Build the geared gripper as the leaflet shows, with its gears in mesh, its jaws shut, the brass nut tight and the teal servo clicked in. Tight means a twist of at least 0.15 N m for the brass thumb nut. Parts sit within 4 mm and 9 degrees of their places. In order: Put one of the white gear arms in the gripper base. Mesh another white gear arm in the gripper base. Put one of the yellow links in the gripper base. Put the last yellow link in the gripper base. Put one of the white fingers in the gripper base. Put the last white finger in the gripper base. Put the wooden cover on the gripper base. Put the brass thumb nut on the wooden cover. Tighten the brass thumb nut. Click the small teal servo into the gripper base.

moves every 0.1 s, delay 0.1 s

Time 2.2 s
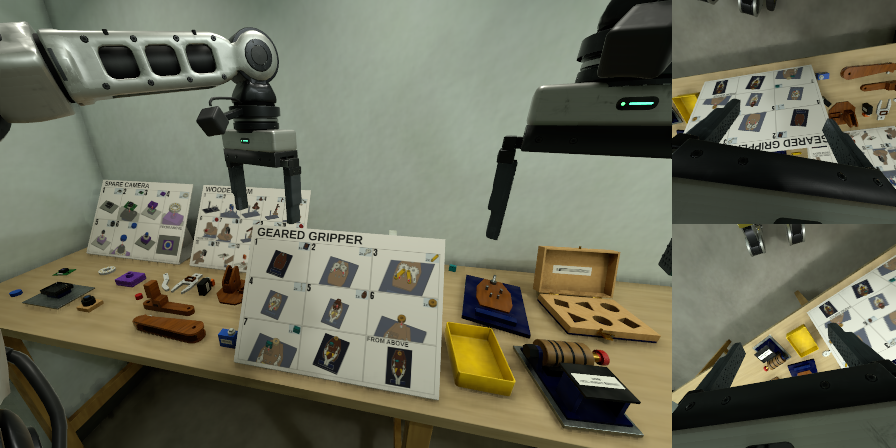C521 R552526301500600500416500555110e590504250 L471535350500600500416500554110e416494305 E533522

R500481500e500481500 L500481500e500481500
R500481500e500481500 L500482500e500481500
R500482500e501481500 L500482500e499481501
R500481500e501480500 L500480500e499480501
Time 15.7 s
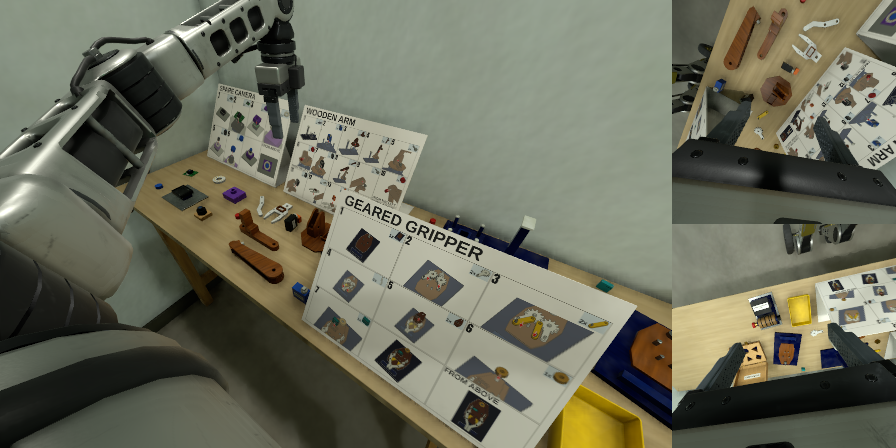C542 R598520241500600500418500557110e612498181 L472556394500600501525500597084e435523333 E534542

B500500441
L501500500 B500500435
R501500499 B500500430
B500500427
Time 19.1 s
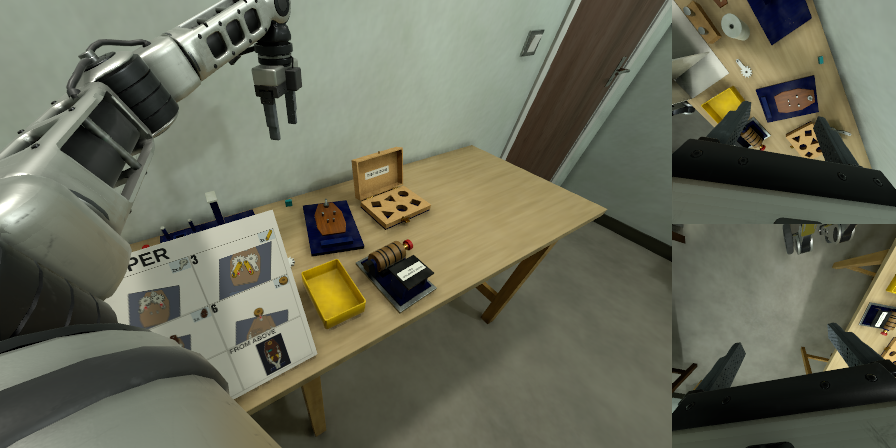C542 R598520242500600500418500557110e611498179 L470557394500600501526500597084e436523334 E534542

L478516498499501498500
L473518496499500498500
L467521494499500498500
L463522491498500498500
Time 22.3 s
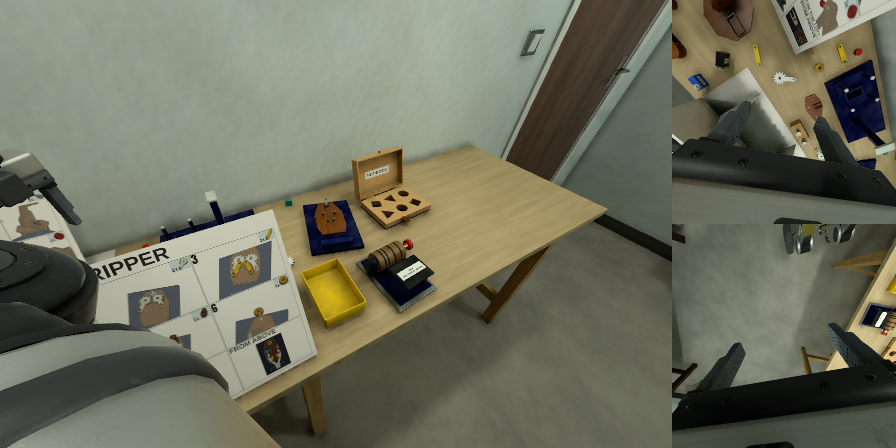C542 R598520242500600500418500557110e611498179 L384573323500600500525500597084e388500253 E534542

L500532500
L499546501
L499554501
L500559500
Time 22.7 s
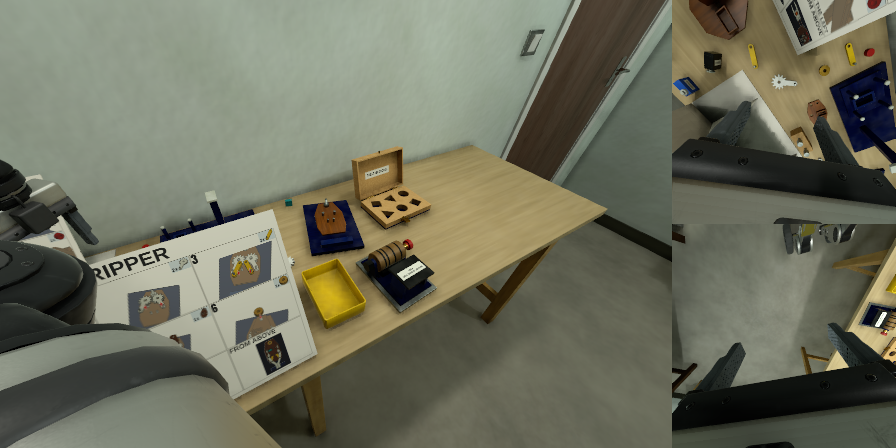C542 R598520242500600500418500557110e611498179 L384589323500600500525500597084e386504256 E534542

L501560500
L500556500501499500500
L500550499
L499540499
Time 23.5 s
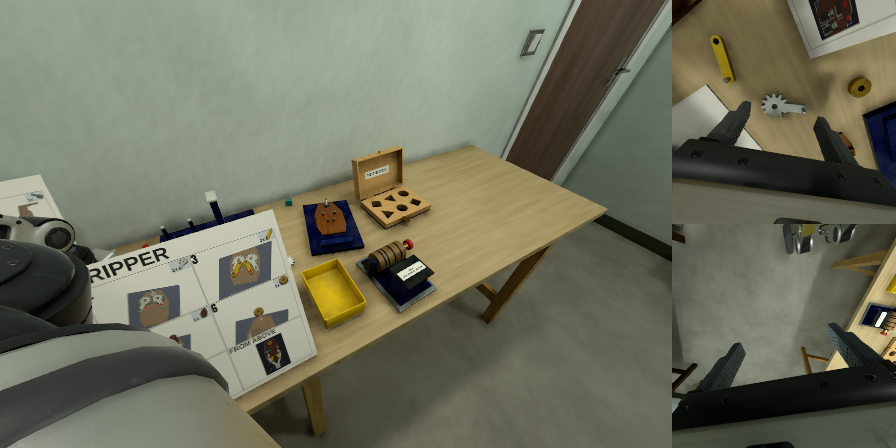C542 R598520242500600500418500557110e611498179 L384625322500600501524499597084e383517273 E534542

L500500500
L500501500
L501505500499501500500
L503510501
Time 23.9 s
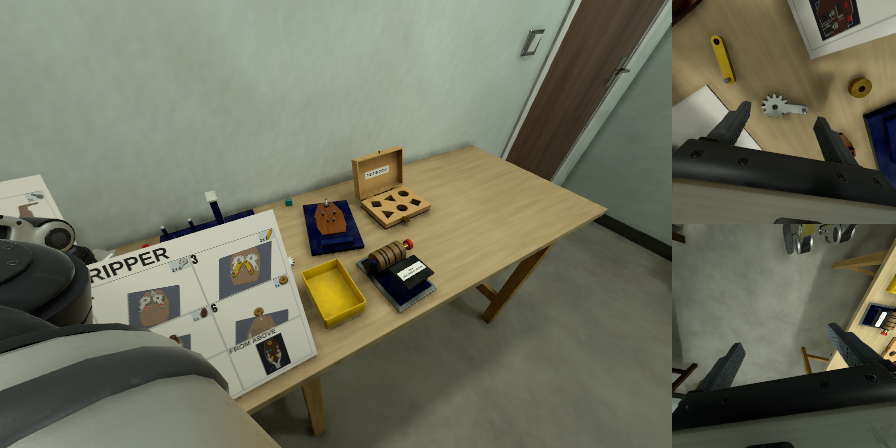C542 R598520242500600500418500557110e611498179 L384626322500600501524499597084e383517274 E534542

L502513502500501500500
L500514500
L500512500
L500509500
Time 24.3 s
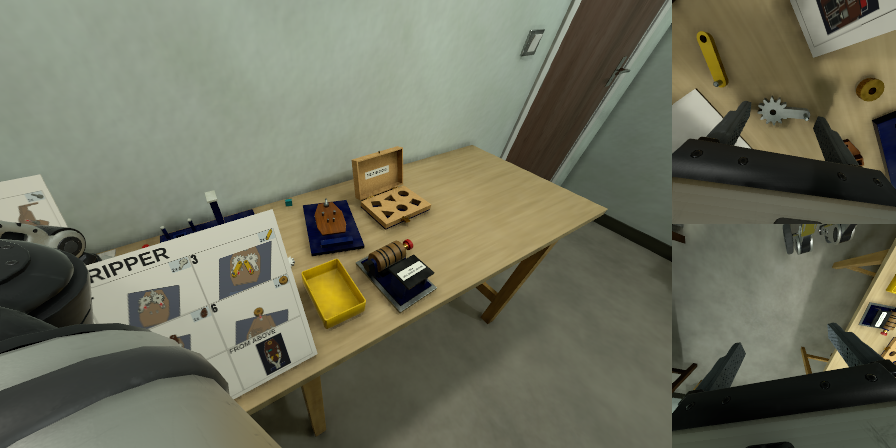C542 R598520242500600500418500557110e611498179 L384631323500600500525500597084e383520277 E534542

hold
L500501500
hold
L500500500500500500460
L500500500500500500460
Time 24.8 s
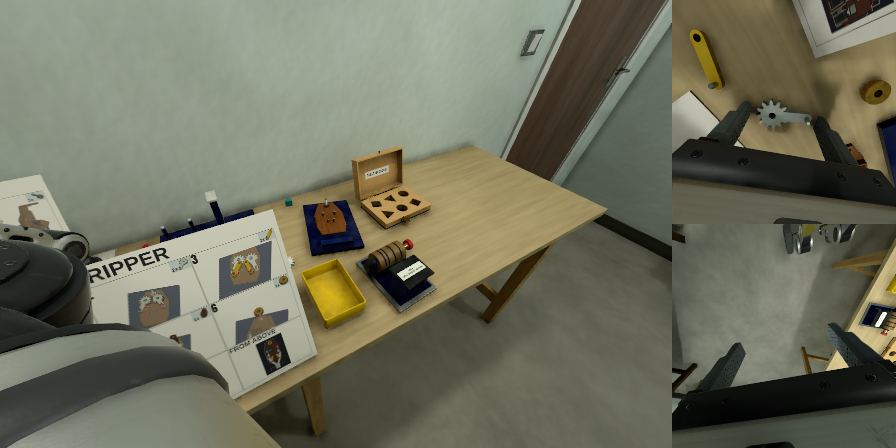C542 R598520242500600500418500557110e611498179 L384633323500600500525500597084e383521279 E534542

L500500500500500500460
L500500500500500500490
L500500500500500500490
L500500500500500500490
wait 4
L500490500
L500480500
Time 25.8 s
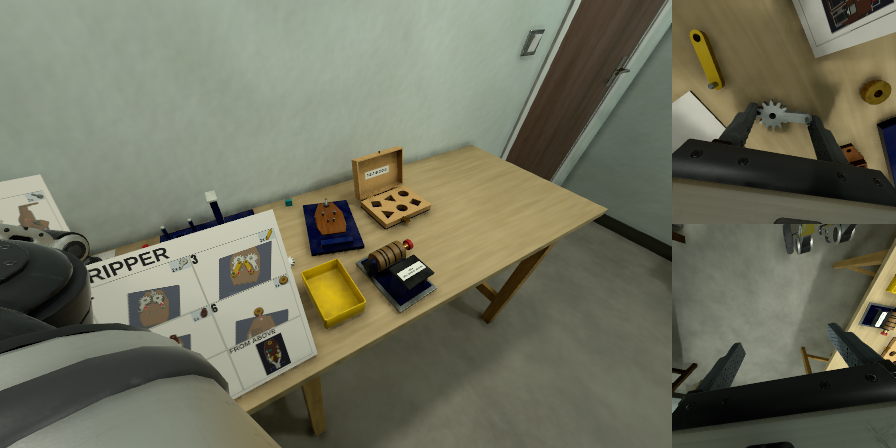C542 R598520242500600500418500557110e611498179 L384633323500600500525500597068e383521279 E534542

L500471499
L500465500e499486477
L500460500e500486476
L500459500e501485478
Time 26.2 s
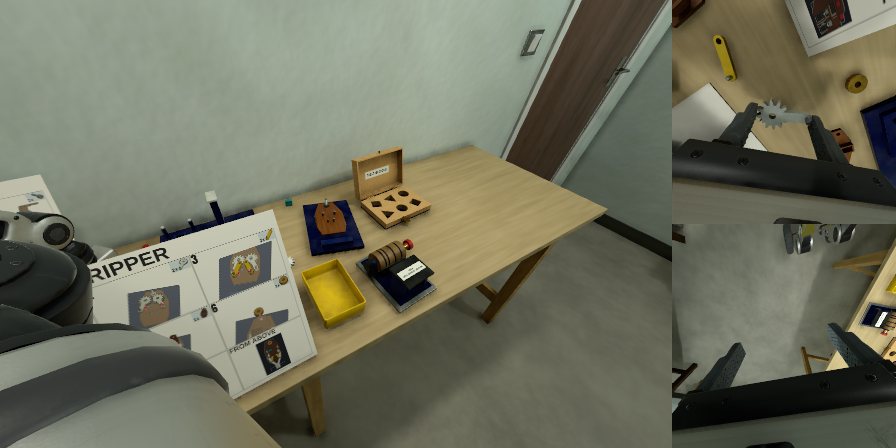C542 R598520242500600500418500557110e611498179 L384621323500600500525500597068e383515271 E534542

L500465500e502487483
L501474500e502491488
L500486500
hold
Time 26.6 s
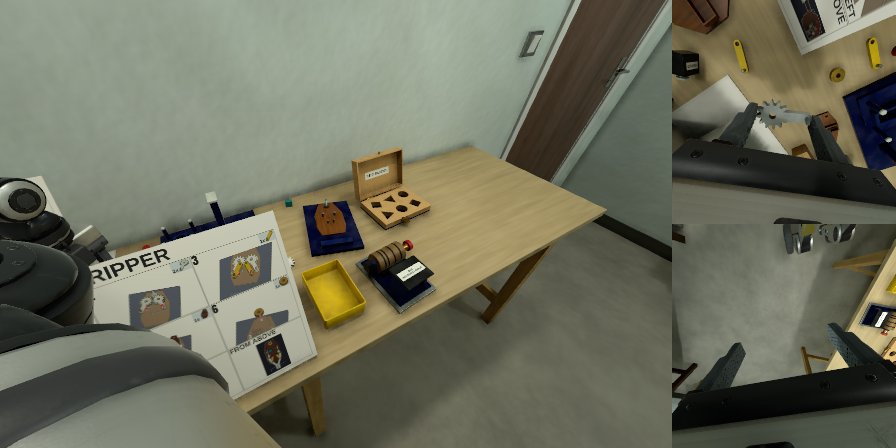C542 R598521242500600500418500557110e611499179 L384606323500600500525500597068e384510264 E534542

hold
hold
L500489500500480500500
L501479500500459500500
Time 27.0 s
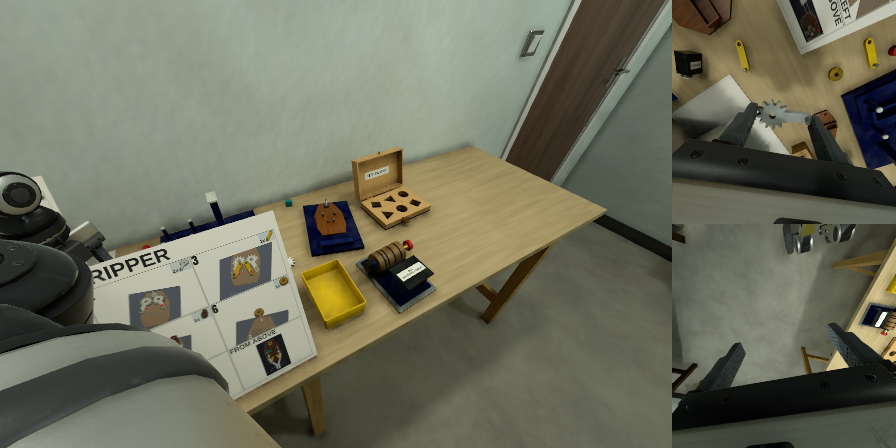C542 R598521242500600500418500557110e611499179 L384605323500600500521500598068e384510263 E534542

L501477500500452500500
L500480500500451500500
L500483500500451500500
L500484500500451500500
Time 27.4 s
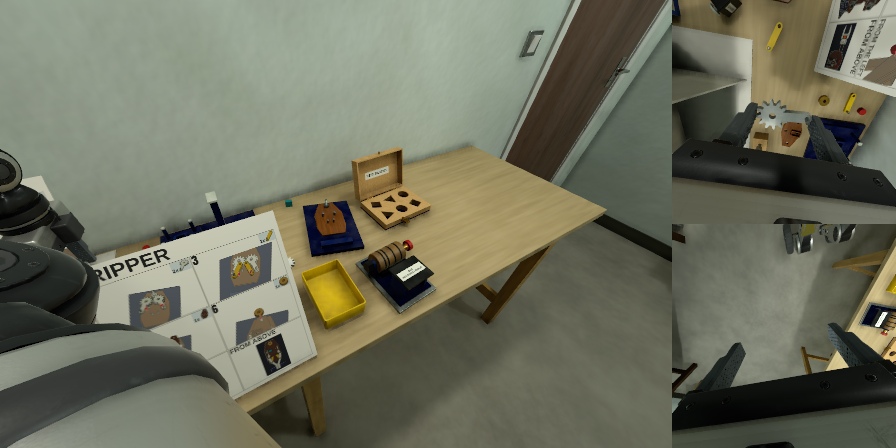C542 R598521242500600500418500557110e611498179 L384595323499600500451499587068e386504261 E534542

L500485500500450499500
L500486500500450499500
L500486500500451500500
L500486500500451500500
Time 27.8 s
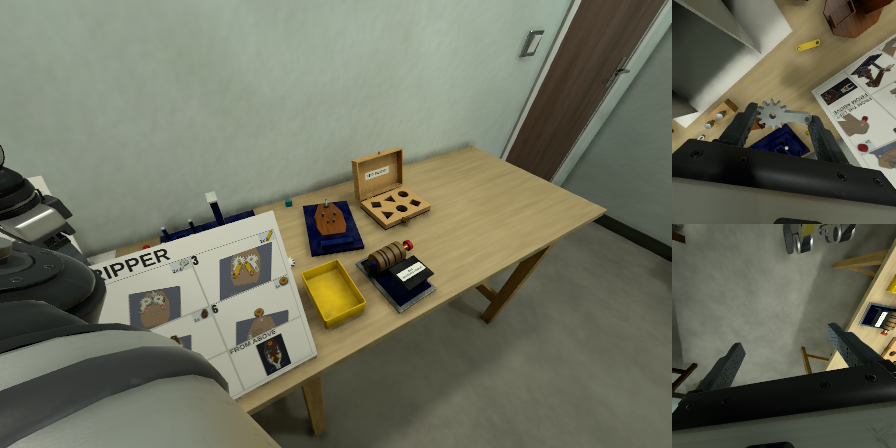C542 R598521242500600500418500557110e611498179 L385589323500600500405500530068e389498261 E534542

L500486500500450500500
L500486500500450500500
L500489500500451500500
L500494500500451499500
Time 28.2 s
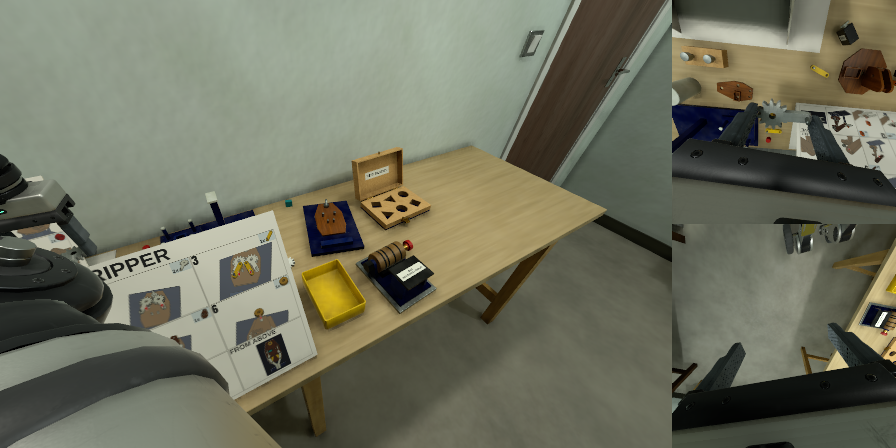C542 R598521242500600500418500557110e611498179 L385582323500600500410500456068e393490262 E534542

L500503501500451499500
L500512500500451500500
L500518500500450500500
L500520500500451500500e509494525
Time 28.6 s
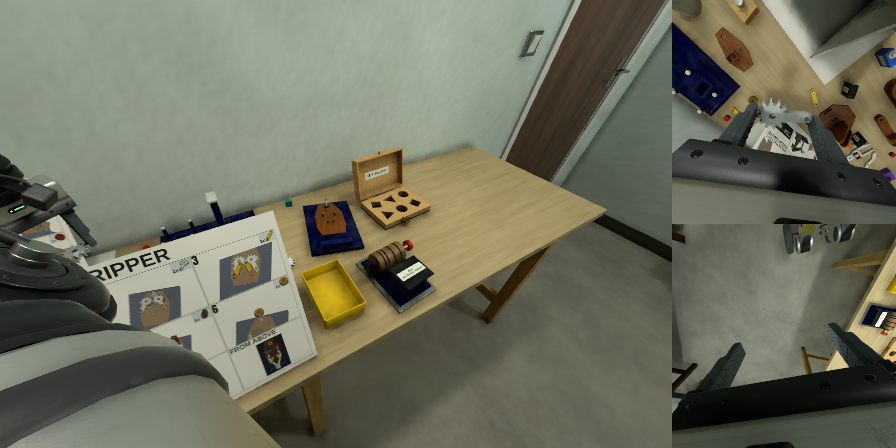C542 R598521242500600500418500557110e611498179 L385585323500600500464500407068e397485267 E534542

L499525500500457500500
L499528499500465500500
L499519499500479500500
hold
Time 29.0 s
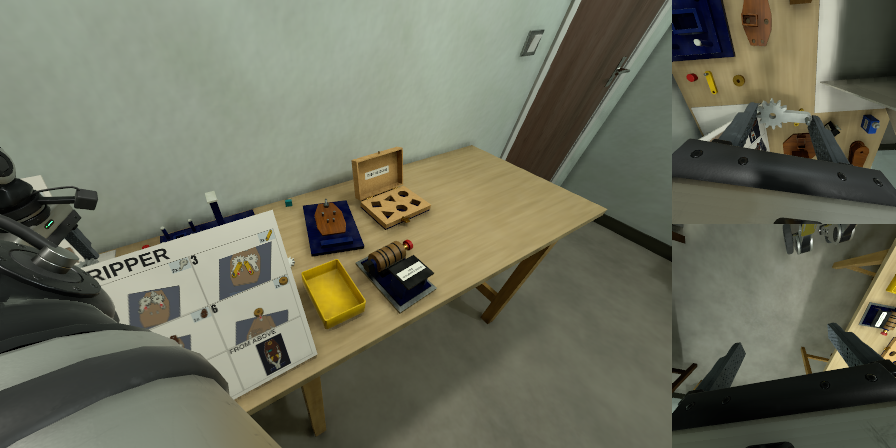C542 R598520242500600500418500557110e611498179 L384596323501600500523499403068e399485278 E534542

hold
L501500500
L501500500500500500500 B500500499
L500500500 B500500492
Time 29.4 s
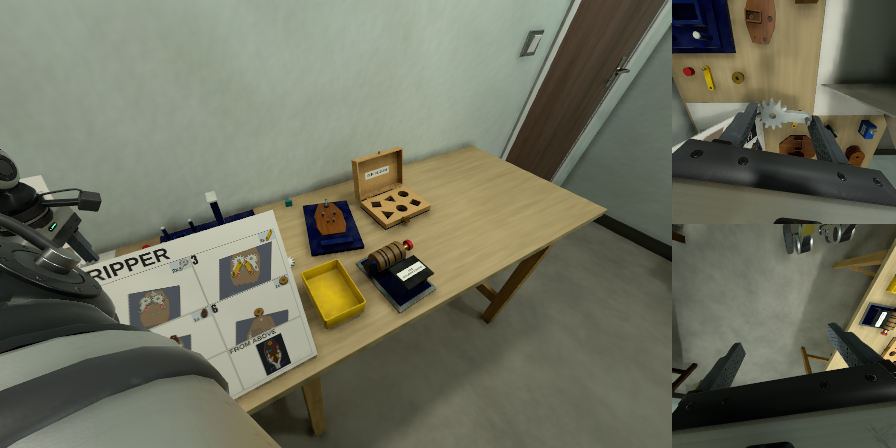C542 R598520242500600500418500557110e611498179 L384596323501600500525500403068e399485279 E534542

B500500479
L501500501 B500500464
R501500499 B500500451
B500500441
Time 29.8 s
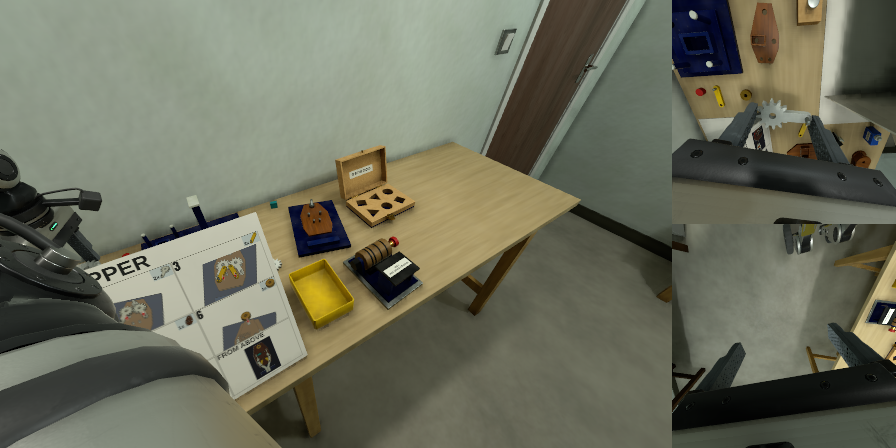C542 R598520242500600500418500557110e612498181 L385596323501600500525500403068e398485277 E534542

R500500499 B500500433
B500500429
L501500500 B500500430
B500500433
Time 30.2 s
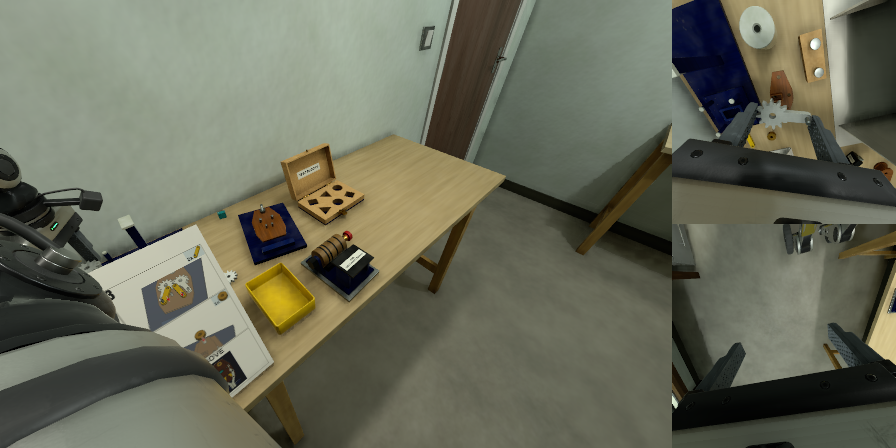C542 R598520241500600500418500557110e612499182 L385596323501600500525500403068e397485277 E534542

B500500439
B500500449
L499500500 B500500462
B500500476
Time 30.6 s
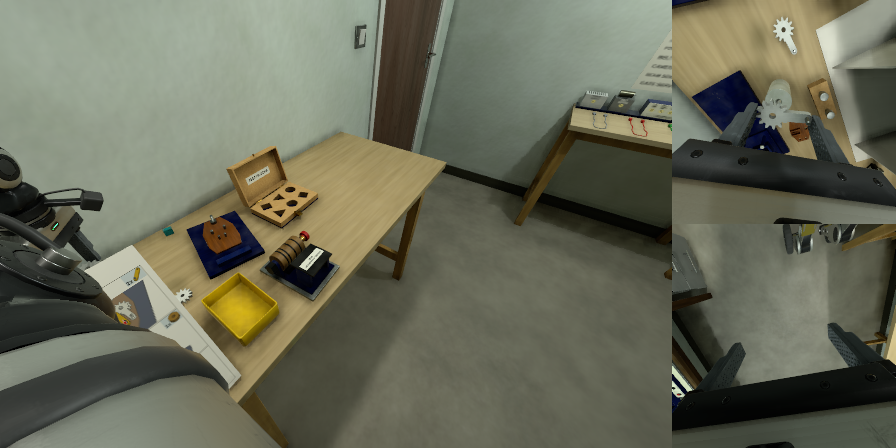C542 R598520241500600500418500557110e611499180 L385596323500600500525500403068e398485278 E534542

R500500501 L499500500 B499500489
L499500499 B494500488
B487500476
L500499499 B482501466
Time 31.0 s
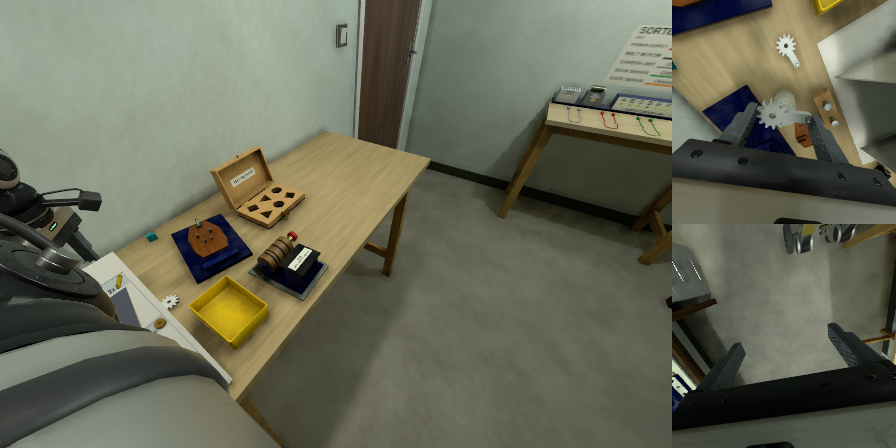C542 R598520242500600500418500557110e612498180 L384596323501600500525500403068e398485278 E534542

B484501469
B492500484
L500501501
R501501503
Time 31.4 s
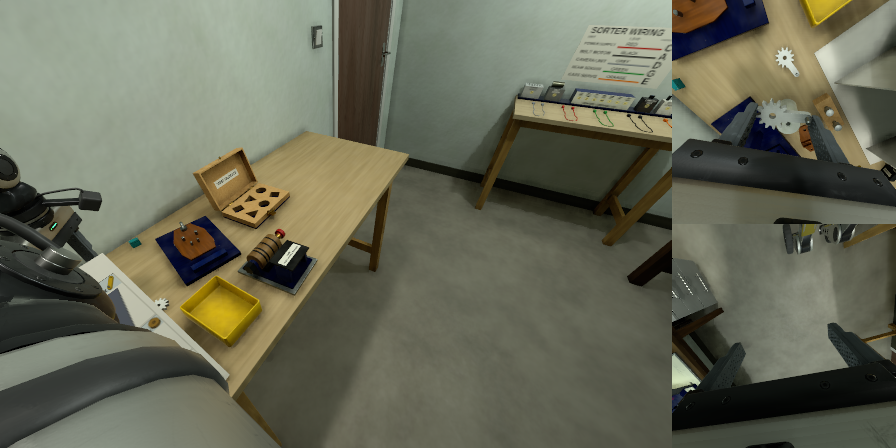C541 R598520242500600500418500557110e611499179 L385596323501600500525500403068e399485280 E534542

hold
hold
hold
R500500500
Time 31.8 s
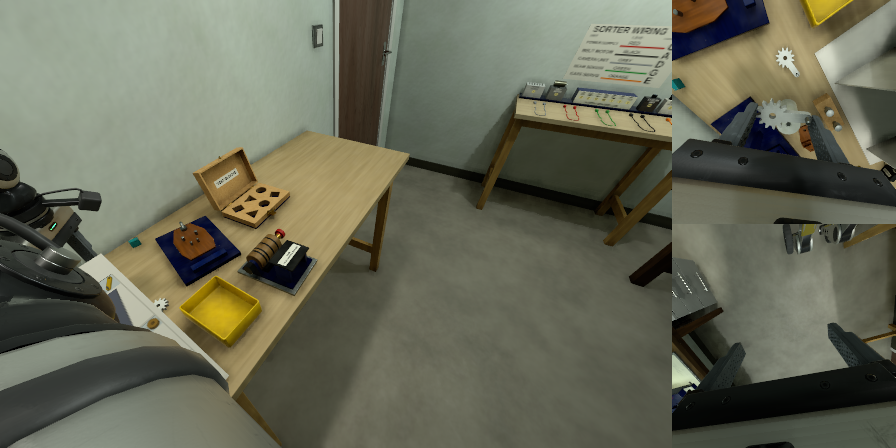C542 R598520242500600500418500557110e611498179 L384596323501600500525500403068e399485279 E534542

hold
hold
hold
L500502503
L501505508500501500500e494508501
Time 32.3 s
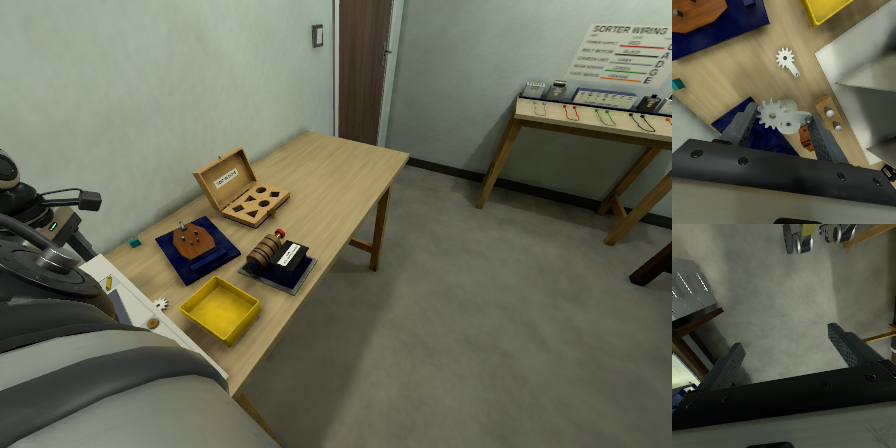C542 R598520242500600500418500557110e611498179 L384596323501600500525500403068e399485279 E534542

L501507513500502500500e489515500
L501509518500502500500e486520500
L502510521500502500500e485525501
L503509524500503500500e484528502
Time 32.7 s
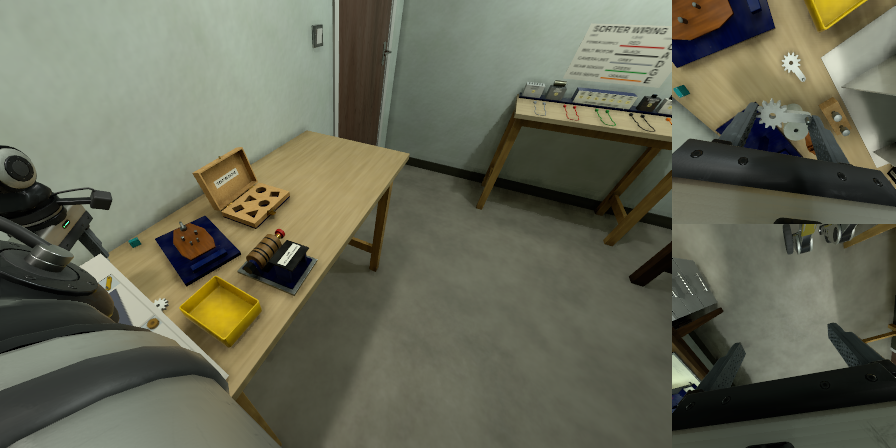C542 R598520242500600500418500557110e611498179 L385599328501600500523500403068e395491280 E534542

L504507526e485530503
L504506529501502501500e487532506
L505505531e490534508
L506502532e492534511
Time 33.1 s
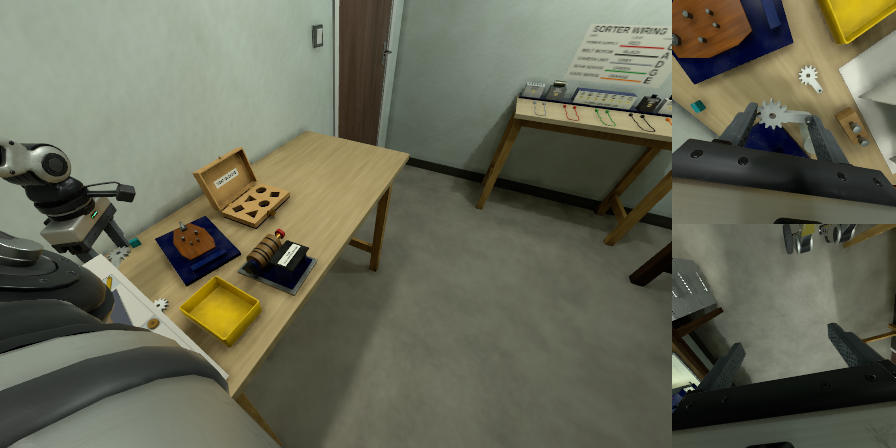C542 R598520242500600500418500557110e611498179 L386603340501600500519500402068e388505281 E534542

L506498533500500500500e495533514
L507495533e499530517
L508492532500499500500e503526519
L508489531500498500500e505523520
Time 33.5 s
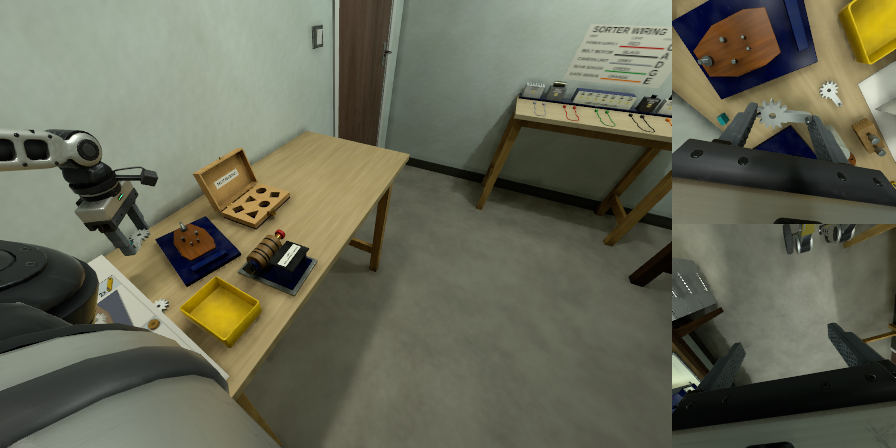C542 R598521242500600500418500557110e611499179 L389602354501600500519500402068e386519287 E534542

L507487529500498500500e506520520
L507485527500497501500e508514519
L506486522500497501500e508510517
L506487517500498500500e507508513
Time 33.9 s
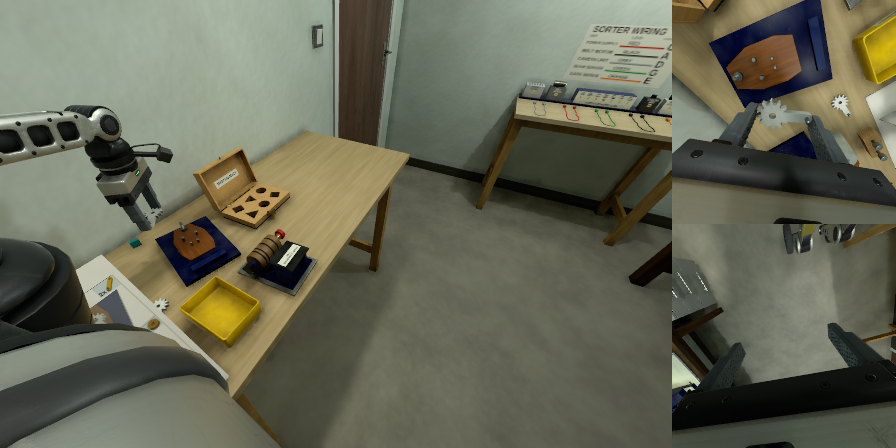C542 R598521242500600500418500557110e611499179 L392597367500600499523499403068e389528296 E534542

L504489513501498500500
L502493508
L501497503500499500500
hold
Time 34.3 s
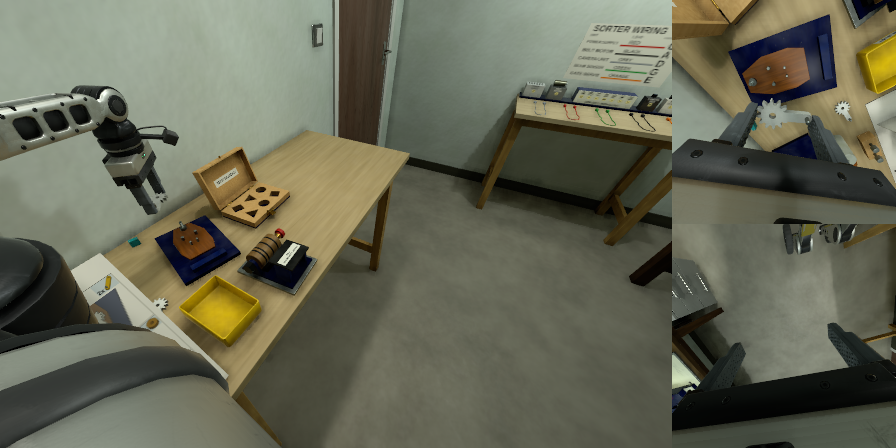C542 R598520242500600500418500557110e611498179 L394591373500600500525500403068e391529301 E534542

hold
L500513501
L500527501
L501537501
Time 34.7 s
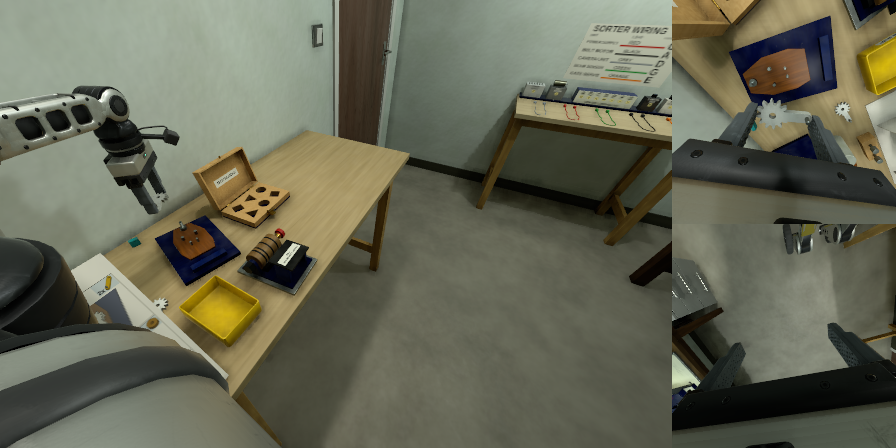C542 R598520242500600500418500557110e611498179 L394593373500600500526500403068e392530302 E534542

L501542500
L501540500
L500535500
L500527500
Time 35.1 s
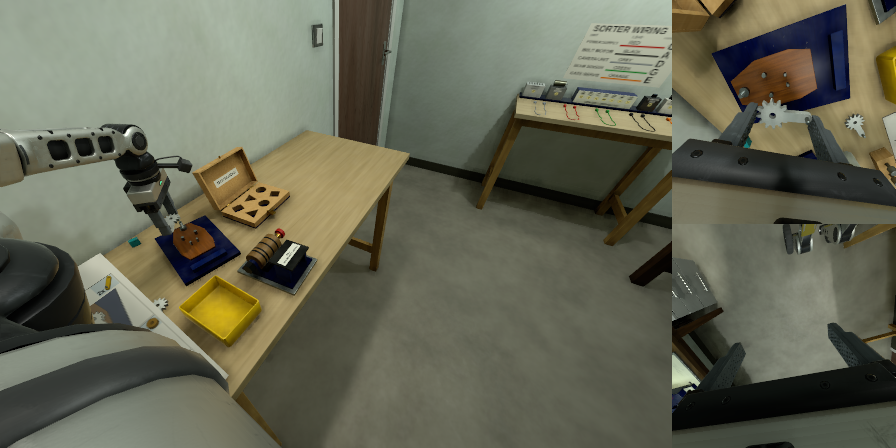C542 R598520242500600500418500557110e611498179 L395610373500600500526500403068e394531305 E534542

L500519500
L500510500
hold
hold
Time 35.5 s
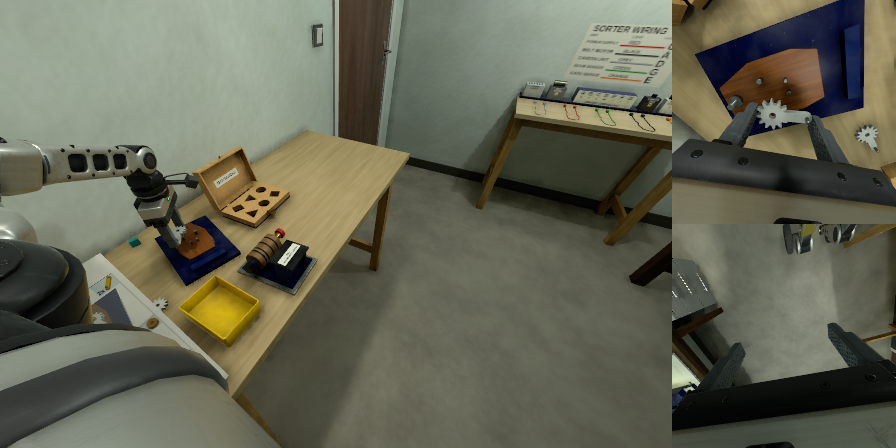C542 R598520242500600500418500557110e611498179 L395619374500600500526500403068e396533308 E534542

hold
L498505503500501499500
L496510506
L498511505500501500500
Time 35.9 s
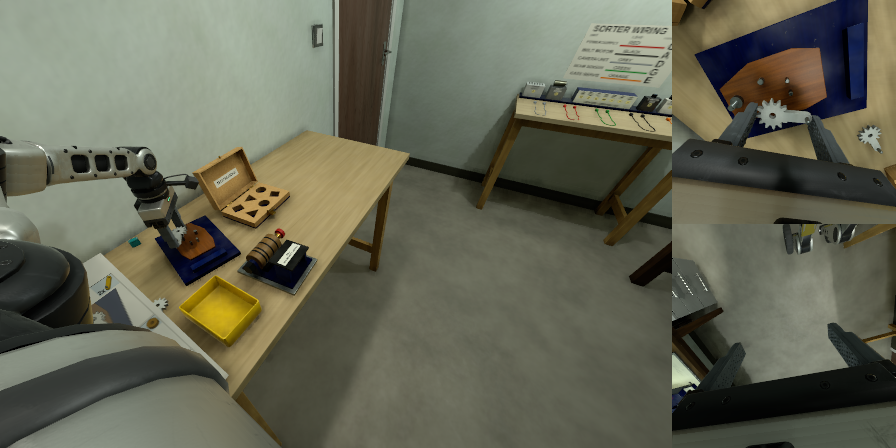C542 R598520242500600500418500557110e611498179 L394621374501600500525500403068e397534309 E534542

L500508502
L499504500
hold
hold
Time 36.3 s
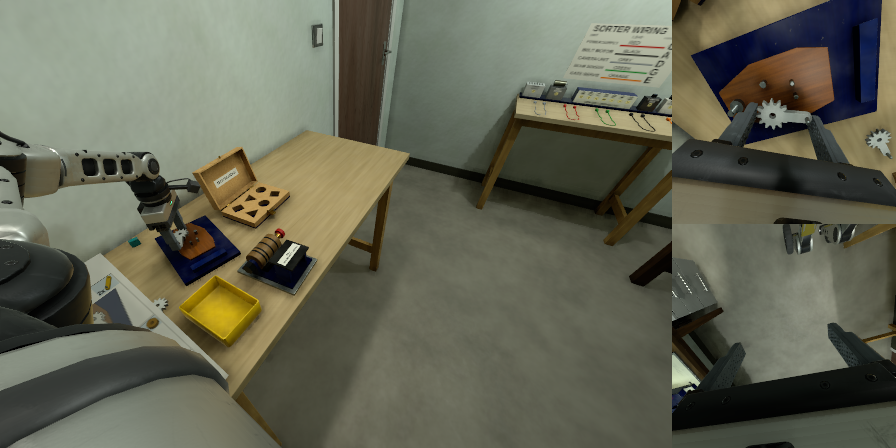C542 R598520242500600500418500557110e611498179 L393624375501600500525500403068e399536311 E534542

hold
L501501500
L502502501
L501503501
L500503500
hold
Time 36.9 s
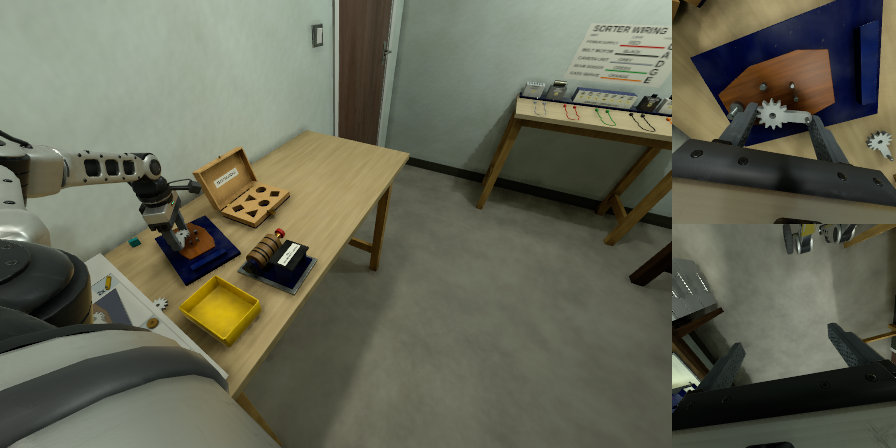C542 R598520242500600500418500557110e611498179 L394625376501600500525500403068e399536312 E534542

L499502499
hold
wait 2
L499502499499499500500
L498501499
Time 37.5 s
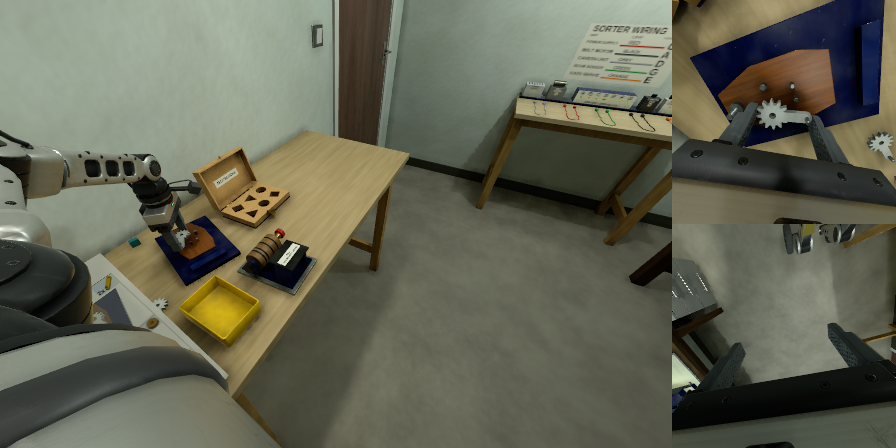C542 R598520242500600500418500557110e611498179 L394625376501600500525500403068e399536312 E534542

L498502499
hold
L500501499
hold
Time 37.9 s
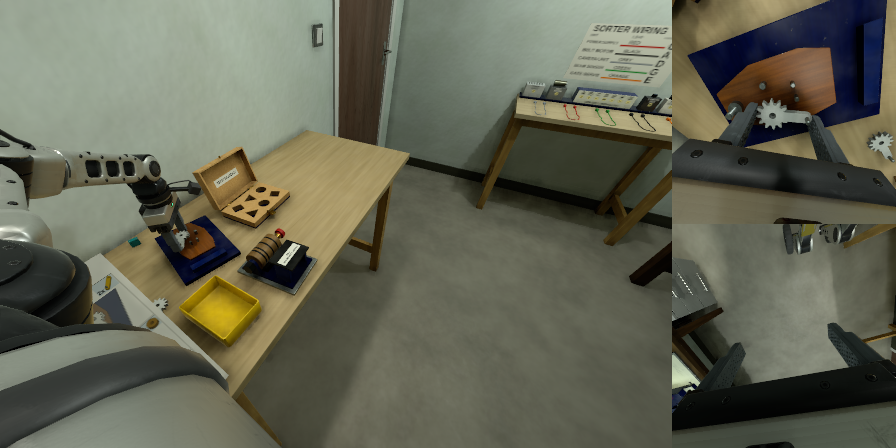C542 R598520242500600500418500557110e611498179 L393625375501600500525499403068e400536312 E534542

hold
hold
L499502500
L499505500
L500506500
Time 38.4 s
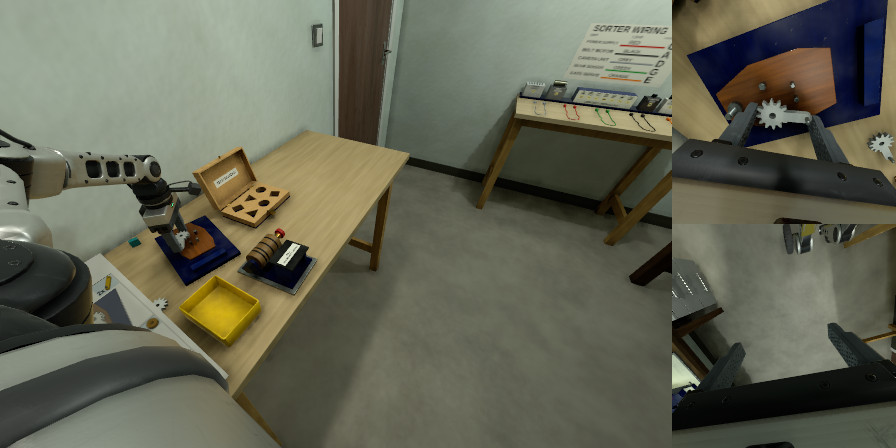C542 R598520242500600500418500557110e611498179 L393626375501600500525499403068e400536312 E534542

L500506500500500501514
L500504500500500500508
L500501500
hold
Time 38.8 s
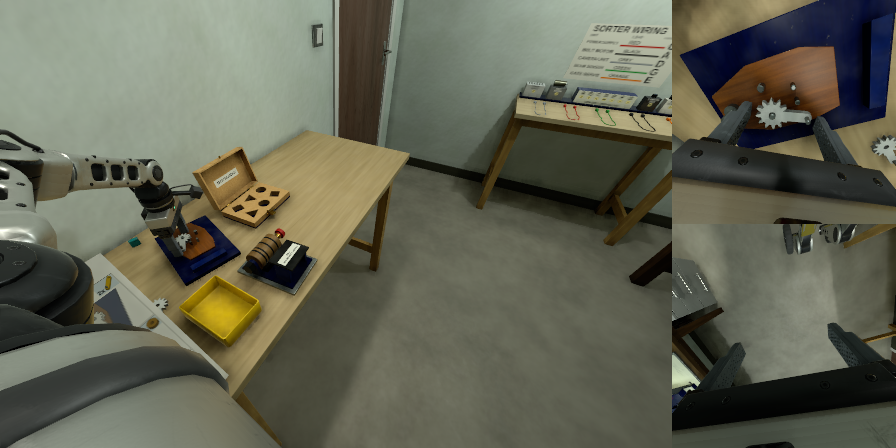C542 R598520242500600500418500557110e611498179 L393628375501600500525499403076e401537313 E534542

hold
hold
L500484501500504500500
L500468500500510500500
L500462495500525500500
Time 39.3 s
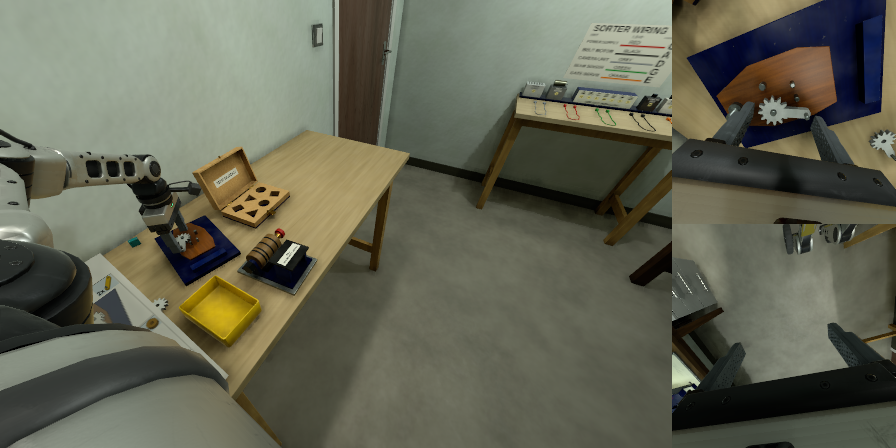C542 R598520242500600500418500557110e611498179 L393623375501600500521499402076e400536312 E534542

L500465488500541500508
L501473482500548500500
L501482477500549500500e483491474
L501489475500549500500e484494474
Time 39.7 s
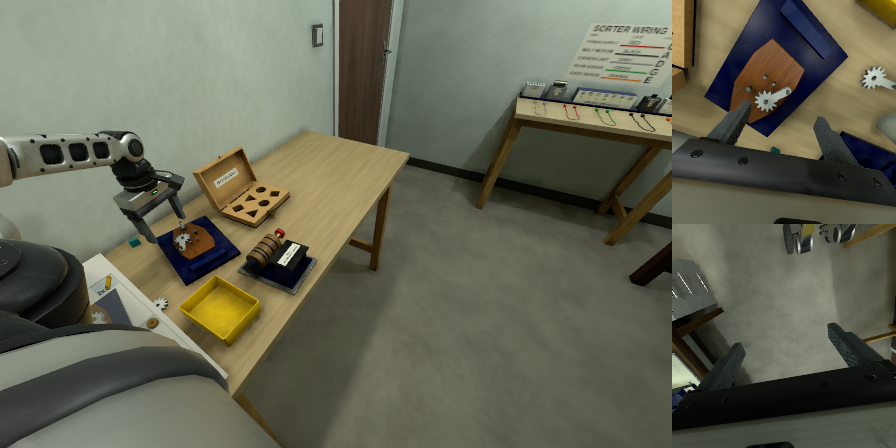C542 R598520242500600500418500557110e611498179 L394610369500600500461500408084e393530303 E534542

L502494474500549500500
L502497475500549500500
L501499475499549500500
L502499476499549500500
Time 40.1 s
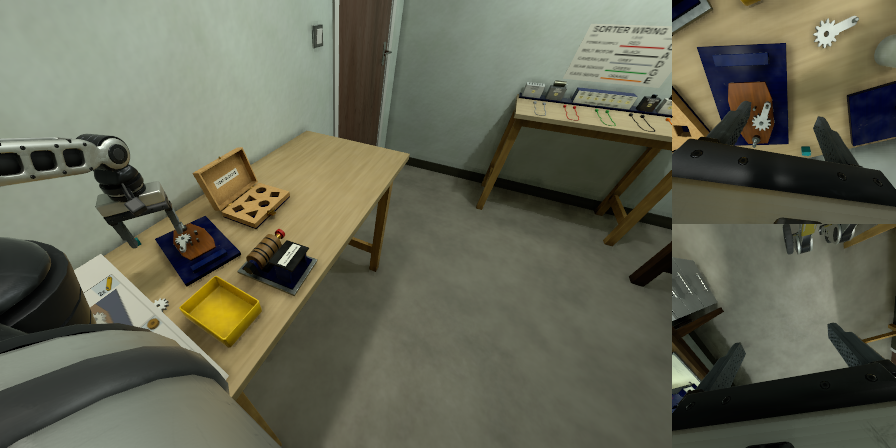C542 R598520242500600500418500557110e611498179 L394607358500600500409500459084e387527292 E534542

L502500477500549500500e493497480
L501501477500549499500e494498480
L501501477500549499500e495497480
L501500477500549500500e495496479
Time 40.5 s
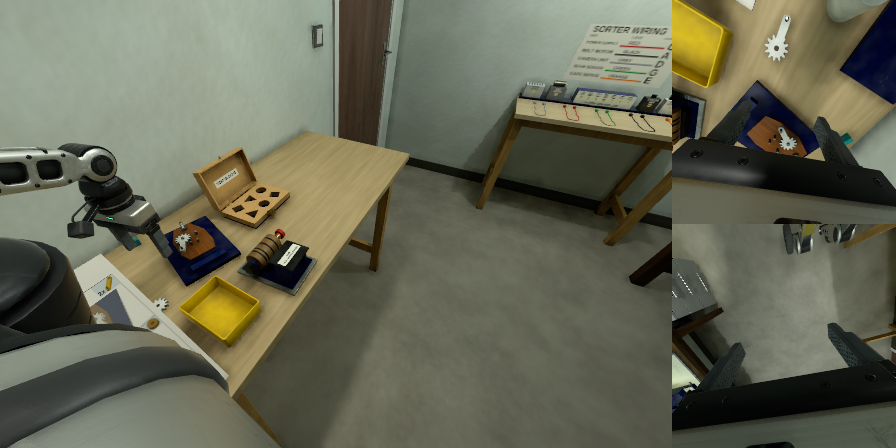C542 R598520242500600500418500557110e611498179 L395607347500600500405500532084e384525283 E534542

L502500477500549500500e496496481
L502503476500549500500e497495482
L501506475500549500500e498496481
L501508475500549500500e498496481
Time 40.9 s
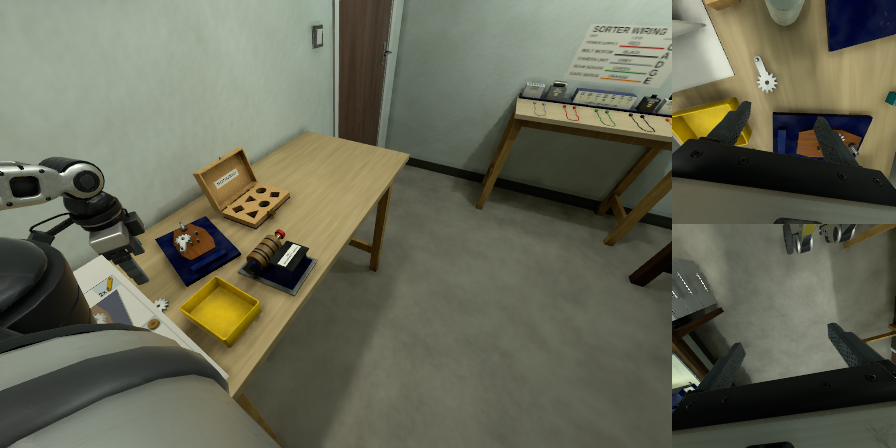C542 R598521242500600500418500557110e611499179 L396609337500600501452500588084e382524274 E534542

L501512476500549500500e499497485
L501521480500549500500e500499494
L501529485500547500500e500503502
L501531493500536500500e500505510
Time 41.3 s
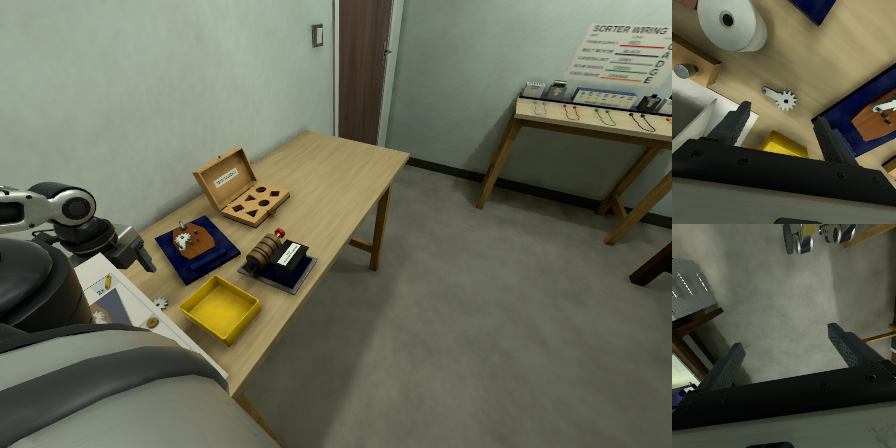C542 R598520242500600500418500557110e611498179 L396615327500600500524500597084e382522268 E534542

L500529497500523500500e501507515
L500518499500511500500
L500505500
hold
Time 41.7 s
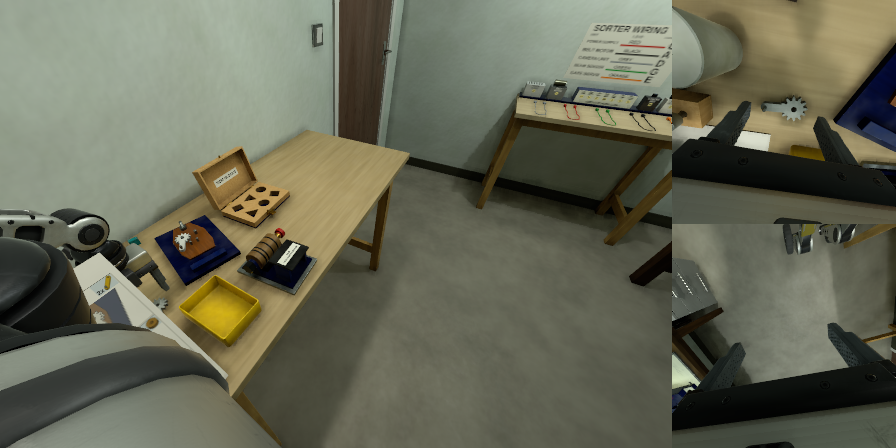C542 R598520242500600500418500557110e611498179 L396625326501600500552500585084e382524272 E534542

L500499500500500500500
hold
L500502500
L501512500
L501520501501500501500
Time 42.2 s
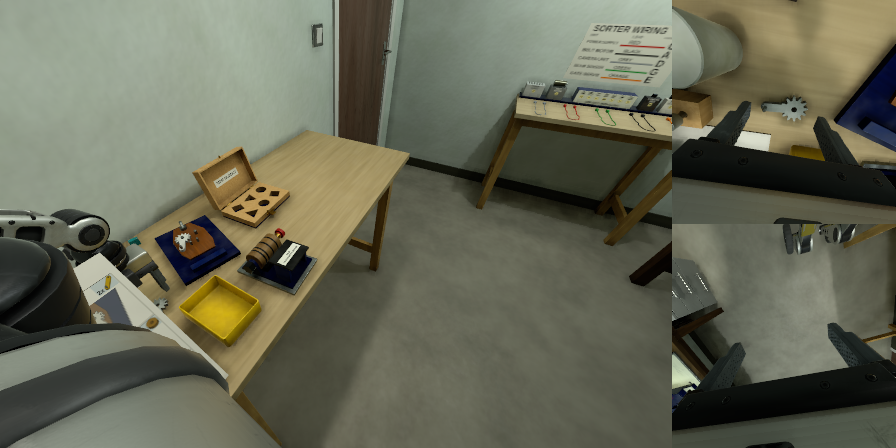C542 R598520242500600500418500557110e611498179 L396626326501600500552500585084e382524273 E534542

L500518501
L500511500
L500505500
hold
